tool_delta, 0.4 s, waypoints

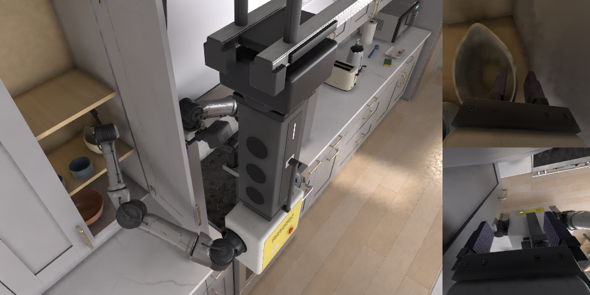R -145 941 950, 0 100 0, 65 0 76, 94. L -539 1005 1094, -31 67 67, 91 0 41, 33. Base. Camera 1892, -3 71 70, 100 4 0

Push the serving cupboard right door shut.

R500500500 L499500491500500500507 B500500500
